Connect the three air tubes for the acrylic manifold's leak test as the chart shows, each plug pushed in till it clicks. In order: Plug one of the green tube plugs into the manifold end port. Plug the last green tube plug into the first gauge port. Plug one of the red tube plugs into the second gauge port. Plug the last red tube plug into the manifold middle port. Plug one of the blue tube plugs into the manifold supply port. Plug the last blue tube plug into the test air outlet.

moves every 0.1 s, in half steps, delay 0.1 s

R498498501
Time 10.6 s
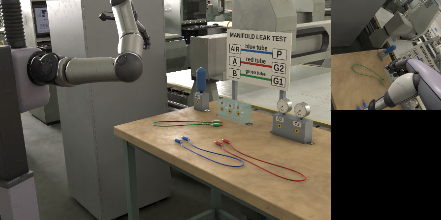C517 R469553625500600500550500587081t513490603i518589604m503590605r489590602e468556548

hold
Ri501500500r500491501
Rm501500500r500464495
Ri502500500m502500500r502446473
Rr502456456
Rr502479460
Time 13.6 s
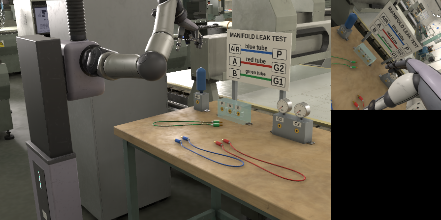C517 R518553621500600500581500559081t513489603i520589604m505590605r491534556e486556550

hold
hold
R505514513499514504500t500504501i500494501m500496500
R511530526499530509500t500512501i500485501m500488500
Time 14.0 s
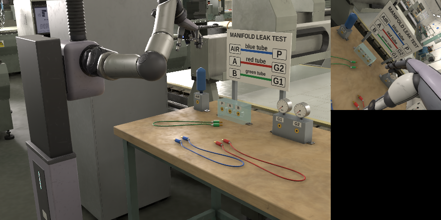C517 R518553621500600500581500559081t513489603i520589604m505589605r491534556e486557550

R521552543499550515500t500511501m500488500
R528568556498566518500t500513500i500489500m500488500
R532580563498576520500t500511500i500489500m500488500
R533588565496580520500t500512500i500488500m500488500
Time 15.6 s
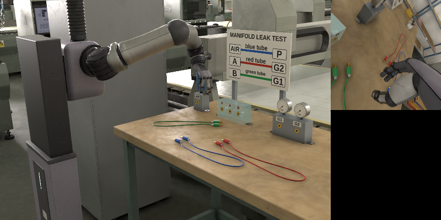C517 R536606659487599508541513410030t513519604i520561605m505561605r492534555e507538606

R528588564484578484500
R529586560484572484500
R528582543489552487500
R524572526493530492500
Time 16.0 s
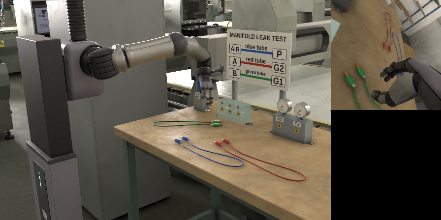C517 R541621669498600502498502400030t513519604i520561605m505561605r492534555e506551629

R516546509
R507522502499504498500
hold
hold
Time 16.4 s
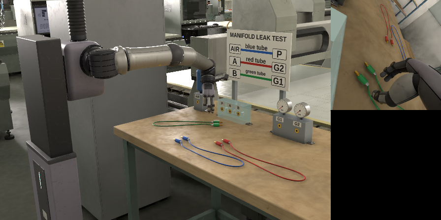C517 R544629671500600500489500401030t513519604i520561605m505561605r492534555e502562639

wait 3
R497496499
hold
hold
R496496501
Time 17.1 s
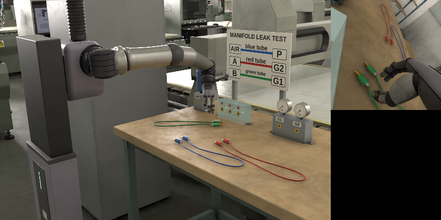C517 R544629671500600500489500401030t513519604i520561605m505561605r492534555e502562639

hold
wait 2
R506518494
R515538488500498500500
R520552485
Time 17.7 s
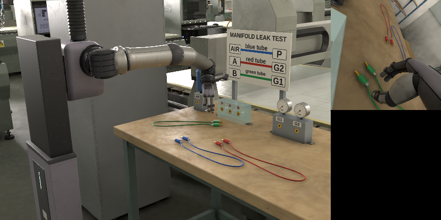C517 R544629671500600500490500401030t513519604i520561605m505561605r492534555e502562639

R519552487499496498500
R512544492
R504534494
R499528498
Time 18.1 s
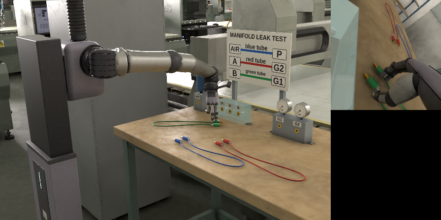C517 R547638669500600500491500400030t513519604i520561605m505561605r492534555e500570641

R497524499
hold
R498508501
hold
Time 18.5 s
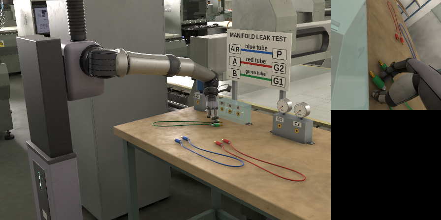C517 R548642669501600500491500400030t513519604i520561605m505560605r492534555e499574643

hold
Rt500499501
Rm500500501
Rt500504500i500496500m500496500
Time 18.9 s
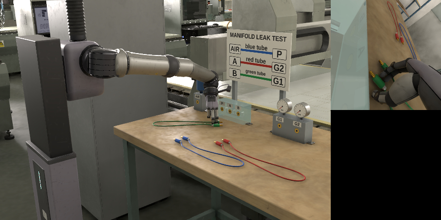C517 R548642669501600500491500400030t513519604i520561605m505561605r492534555e498574643

R497504499t500504500
Rt500505500i500496500m500495500
R497502499i500496500m500496500
R497502499t500505500i500496500m500496500
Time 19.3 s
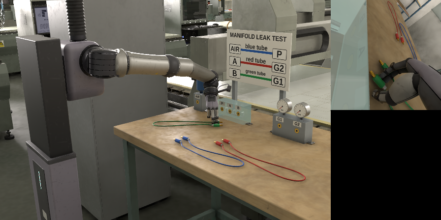C517 R548642669501600500492500400025t513520605i520557605m505557605r492534555e498574643

Rt500506500i500496500m500495500
R495502498i500495500m500496500
R495502498t500507499i500495500m500495500
Rt500508499i500495500m500495500
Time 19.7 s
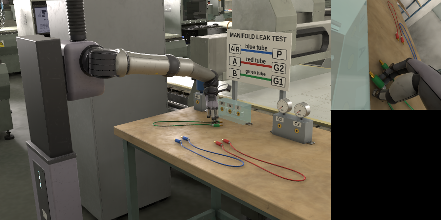C517 R548642669501600500492500400018t513522605i520553605m505552605r492534555e499574643

R497500499t500507499i500495500m500495500
Rt500504500m500495500
R497498499t500503499i500499499m500499499
R497496497t501510497i499496498m500497498r500500499
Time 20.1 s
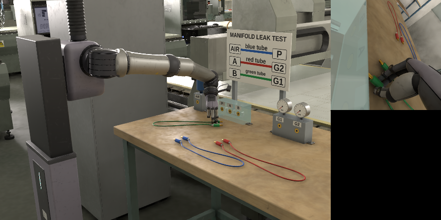C517 R548642669501600500491500400010t512526605i520548606m505547606r492534555e499574643

R497494499t502517494i498493497m500494496r500500497
R497488499t502521493i498491497m499492496
R496482499t502519493i498490496m499492496
R496472499r500500498
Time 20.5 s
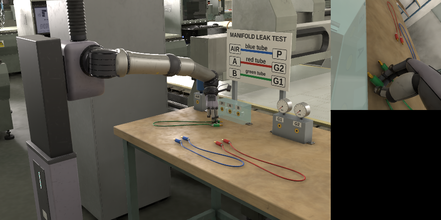C517 R548641669501600500492500400008t513528604i520549605m505547605r492534553e499573642

R496460499r500500498
R496452499r500500498
R498446501
R498454501r500500498
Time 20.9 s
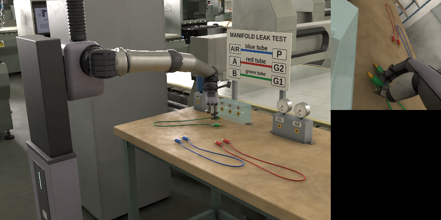C517 R547636669501600500492500400008t513528604i520549605m505547605r492534551e501568640

R497470499
hold
Rr500501498
R498496501
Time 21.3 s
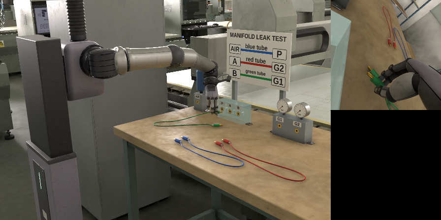C517 R547630669501600500492500400008t513528604i520549605m505547605r492534549e502563638

hold
hold
R496488482503486501500t501518493r500501499
R493478460504468501500
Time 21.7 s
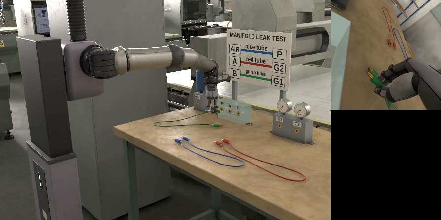C517 R547630669501600500491500400008t513528604i520549605m505547605r492535548e502563638

R489472432506446500500
R485476414508430499500
R485498406509424501500
R489518413510424503500
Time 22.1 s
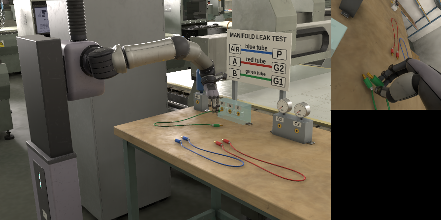C517 R547627660501600503517502401007t512528604i520548605m505547605r492536547e508552623

R504530444506438504500
R524528479503456503500
R540520512501476502500
R545512527
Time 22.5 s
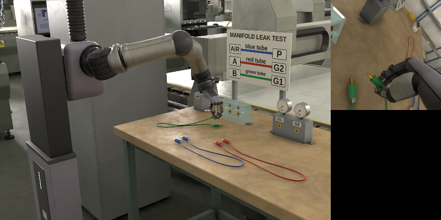C517 R547630649497600507552507415007t512528604i520548605m505547605r492536547e510547606

R534504524
hold
R504498505502500499500
hold
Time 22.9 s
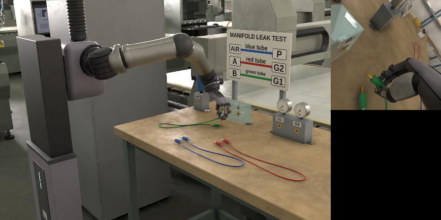C517 R554632652496600506556507417007t512528604i520548605m505547605r492536547e510550611

hold
R515498512501502497500
R531498523
R543500532501502497500
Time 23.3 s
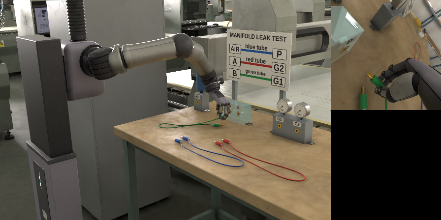C517 R554632653497600507555508417007t512528604i520548605m505547605r492536547e510550611

R546500535
R543500532
R538498529
R529498524
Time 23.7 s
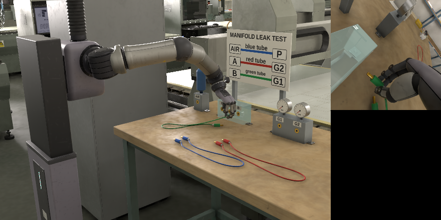C517 R562632658497600508555508417007t512528604i520548605m505547605r492536547e509554618

R521498518
R515500514
R513500513
R510498511
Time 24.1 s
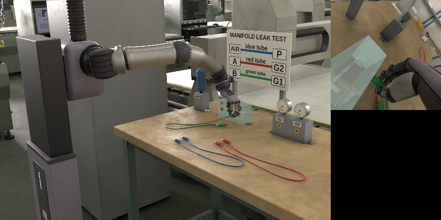C517 R566633661497600507555508417007t511528604i520548605m505547605r492536547e508558624

hold
hold
R504498511
hold
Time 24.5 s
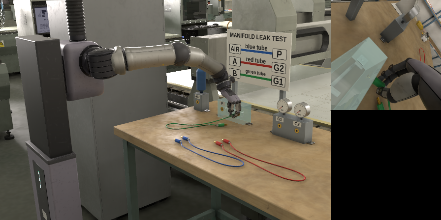C517 R567633661497600507554508416007t508529604i520548605m504549605r492536547e508560625

hold
R496496506
R489496498
R480496490
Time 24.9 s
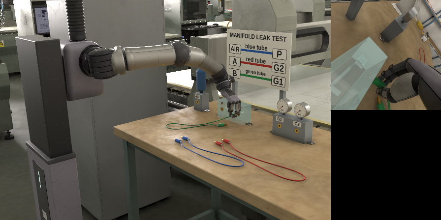C517 R567633661498600508555508417007t509529604i520549605m504548605r492536547e508559625

R470500481
R454500469
R440500461
R437498458
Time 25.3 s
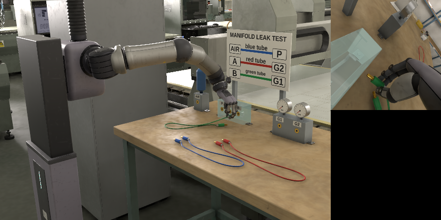C517 R562633658498600508555508417007t510529604i520548605m505548605r492536547e509555620

R440498461
R457498473
hold
hold
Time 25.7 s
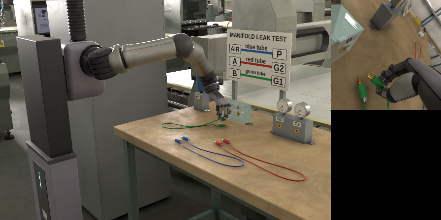C517 R553633652498600508555508417007t510529604i520548605m505548605r492536547e510550610

hold
hold
R519496512498506501500
R538496523499512503500
R551496531497516503500
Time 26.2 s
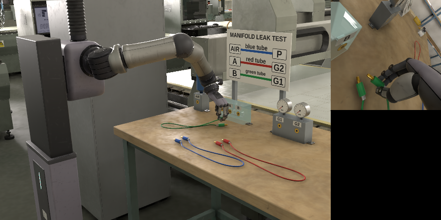C517 R553633652498600508554508416007t510529604i520548605m505548605r492536547e510550610

R553498532499514503500
R548498530
R541496528
R532496525
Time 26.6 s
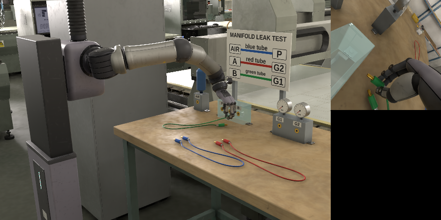C517 R562633657496600507547508412007t510529604i520548605m505548605r492536547e509556620

R524496519
R518496517
R517496513
hold
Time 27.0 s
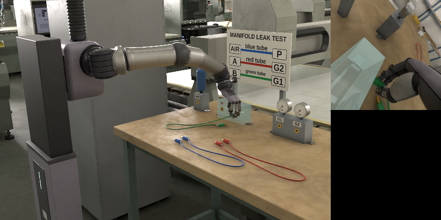C517 R567633660496600507547508412007t509529604i520548605m505548605r492536547e508561627

hold
hold
hold
Rm500489495r500501500
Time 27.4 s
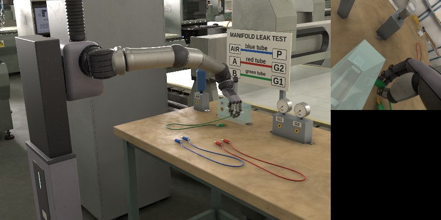C517 R568632660496600507547508412007t507529603i520548605m504549606r492536547e507562628

R506498511
R503498508
R494498502
R483498493
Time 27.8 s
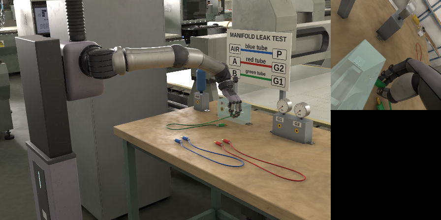C517 R568633661496600507547508412007t507529603i520548605m504549606r492537547e507562629

R474498486
R461498473
R449496462
R441496457
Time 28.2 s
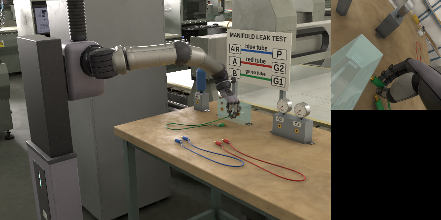C517 R565633659497600507547508412007t509529604i520548605m504548605r492537547e509558623

R438498456
R450498464
R467498477
hold
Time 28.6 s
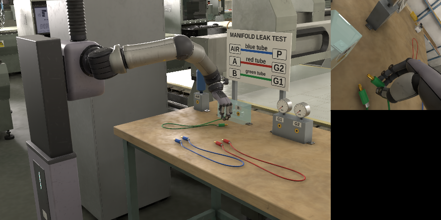C517 R555633652497600507547508412007t509529604i520548605m504548605r492537547e510551612

hold
hold
hold
R514498516
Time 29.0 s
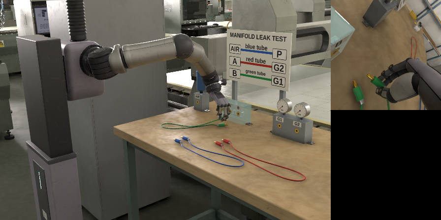C517 R554632650497600507547508412007t509529604i520548605m504548605r492537547e510551611

R530498532500498500500
R543498545
R545500546499498498500
R541498541501498497500
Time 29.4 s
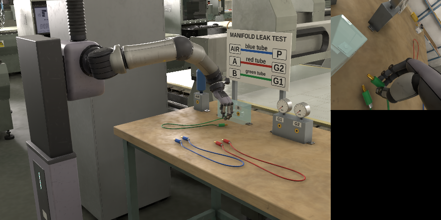C517 R559632655496600507548508412007t509528604i520548605m504548605r492537547e510553616

R538498536
R530498526
R524498519
R518496515
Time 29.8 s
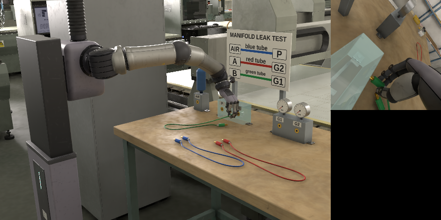C517 R565633661497600507548508413007t509528604i520548605m504548605r492537547e508558624

R515496514
hold
R504498507
hold
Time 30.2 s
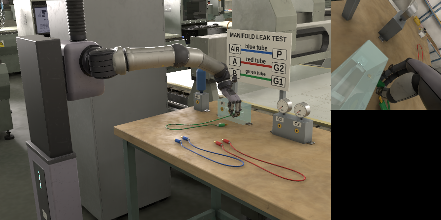C517 R568632662497600507548508413007t509529604i520548605m504548605r492537547e507561628

hold
hold
R500498506t505526489i497486494m500487493
R501498508t506529486i497484493m500485491
R503496509t506530486m501484491
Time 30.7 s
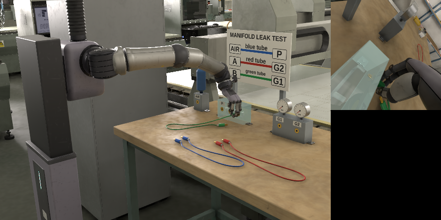C517 R568633663497600507548508413007t509529604i519548605m503548605r492537547e507562629

R506496511i498483493
R509496514
R510496516
R512494517
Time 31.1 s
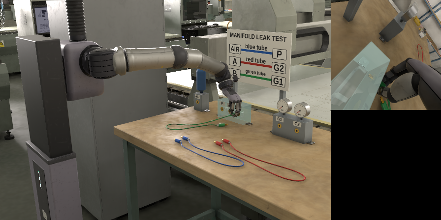C517 R569632663497600507548508413007t507529604i514549605m503548605r492537547e506563631

R513494519
R513494519t508528486i503481492m502483490
R508494518
R505492515t509529485i503482492m502484491
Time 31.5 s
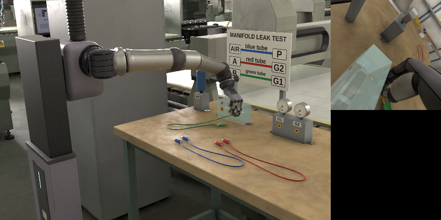C517 R570632664497600507548507412007t507530603i514550606m502549606r492537547e504566634

hold
R503494509
R499496503
R495498498
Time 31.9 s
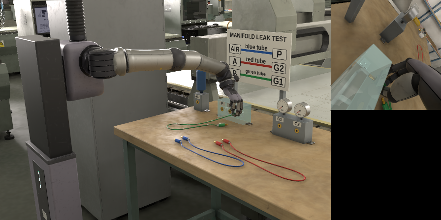C517 R569632664497600507548507412006t507531603i522549606m502549606r492537547e504566634

R491498492
R490498495
Ri494483493m501482491
hold
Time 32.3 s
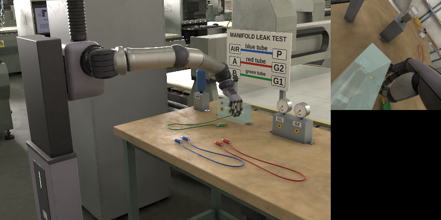C517 R569632664498600507548508413006t509530603i523549606m503549606r492537547e506562630

hold
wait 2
Rt506527487i494485493m499485491r500499501
Rt504512495i496494497m500495496r500498504
Rt503494500i498507500m500508499r500498506
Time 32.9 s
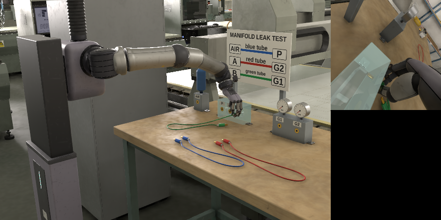C517 R569632663498600508548508413006t510530604i523549606m505549606r492536547e507562630

Rt502488501i497511500m501512500r500500506
R497496497t502487501i498512499m500512500r500500505
Ri499507499m500507500r500499503
Rt500497500m500502500r500499502
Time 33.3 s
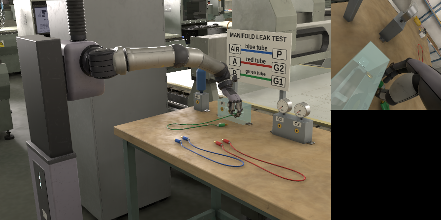C517 R568632663498600508548508413025t513521604i520558606m505559605r492535553e507562629

hold
R493484498
R487462492500502500500i500499501
R468448481497510499500
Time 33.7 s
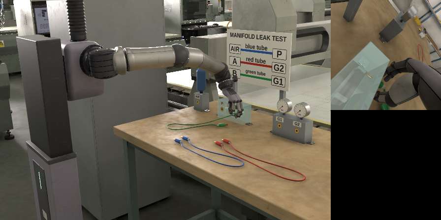C517 R568632663497600507548508413031t513518604i520561605m505561605r492534555e507562629

R438450468495526498500
R408464453491544499500
R388478443489560499500
R398500450489558499500
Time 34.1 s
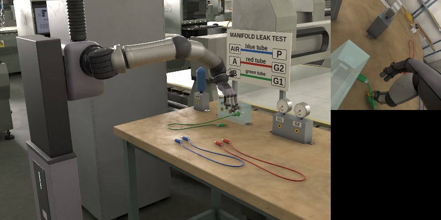C517 R561625658499600506538506408030t513518604i520560606m505561605r492534555e508552622

R432524475491542499500
R467534496494524500500
R489528506
hold
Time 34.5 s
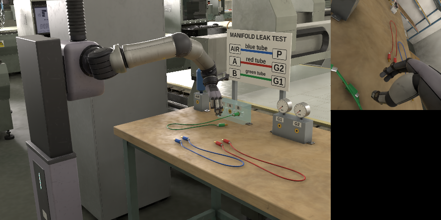C517 R548627652501600501512501401030t513518604i520560606m505561605r492534555e509551618

hold
hold
hold
R505512502
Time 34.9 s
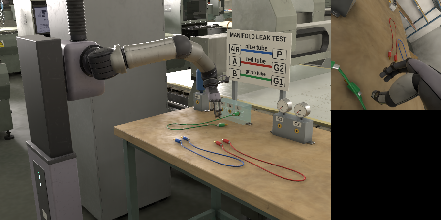C517 R548629653500600500510500401030t513518604i520560606m505561605r492534555e509552619

R515528506
R521540506500502500500
R523540505
R514534504
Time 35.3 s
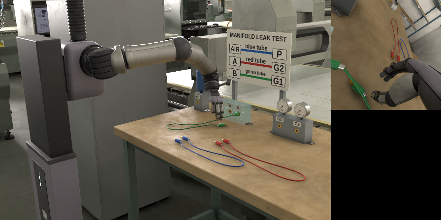C517 R550632653500600500510500401030t513518604i520560606m505561605r492534555e509555621

R508526504
R501518508
R499516515
R497516522
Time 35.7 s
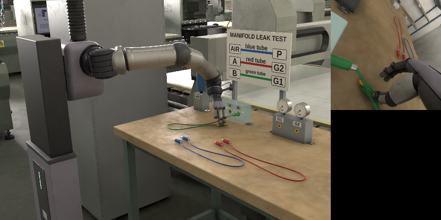C517 R552638654500600500510500400030t513518604i520560606m505561605r492534555e508560624

R495516523
R496516518
R496514512
R496512508
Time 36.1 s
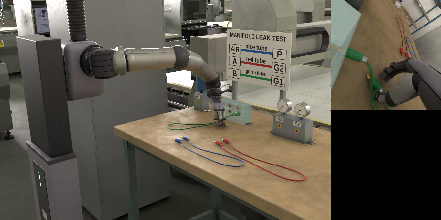C517 R552641657500600500510500400030t513518604i520560606m505561605r492534555e507563628

R497508503
hold
hold
Rt500504500i500494500m500496500
